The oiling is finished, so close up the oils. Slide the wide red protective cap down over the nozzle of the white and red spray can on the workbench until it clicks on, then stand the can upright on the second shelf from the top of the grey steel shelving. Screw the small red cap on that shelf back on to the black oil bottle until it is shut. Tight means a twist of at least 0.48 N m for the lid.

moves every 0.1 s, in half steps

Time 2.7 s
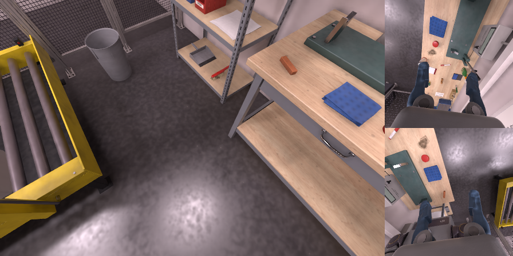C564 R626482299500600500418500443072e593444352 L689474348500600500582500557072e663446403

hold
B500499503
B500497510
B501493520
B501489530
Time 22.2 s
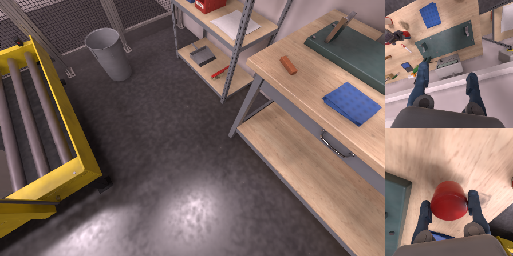C564 R712619287501600500473500404069e669519289 L685474389500600500500500600072e625446399

R493440490e498442469
R492440487
R492442484
R491444481
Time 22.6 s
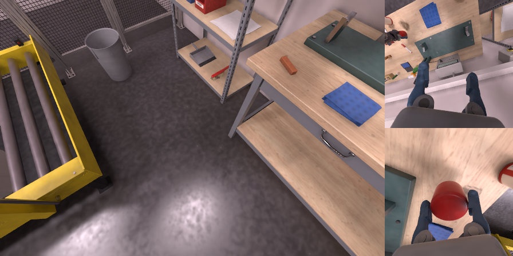C564 R711609285501600500473500404069e669509284 L685474389500600500500500600072e625445400

R490444476500502503500
R490446473
R487448471
R486450468
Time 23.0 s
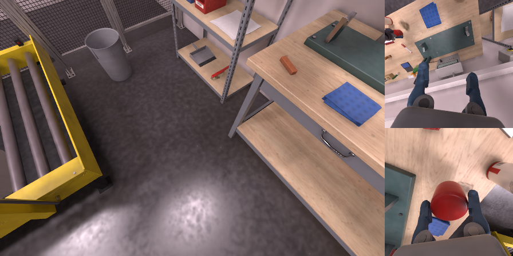C564 R709600280500600500473500404069e667501279 L685474389500600500500500600072e625445400

R486454468500502500500
R488460469
R489468475
R491478481
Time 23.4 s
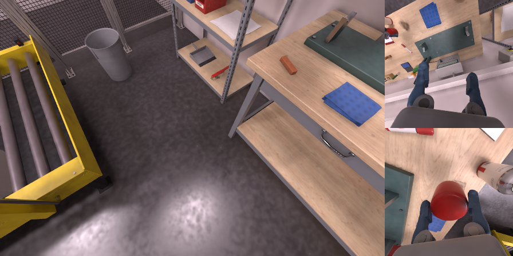C564 R707593275500600500472500404069e664495275 L685474389500600500500500600072e625445400

R494488488
R497494493
hold
hold
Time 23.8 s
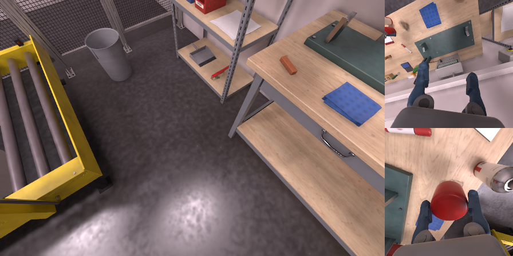C564 R706591274500600500472500404069e663493274 L685474389500600500500500600072e625445400

hold
R497494493
R493488485
R488480472
R485474462
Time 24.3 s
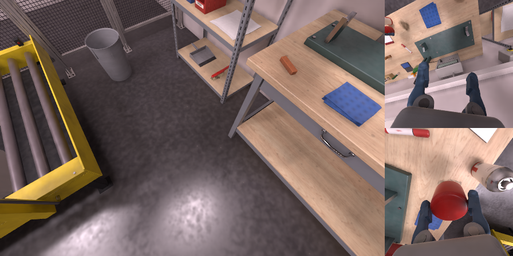C564 R705589271500600500472500404069e662492273 L685474389500600500500500600072e625445400

R483472456
R481472454
R481476452500502500500
R481482452
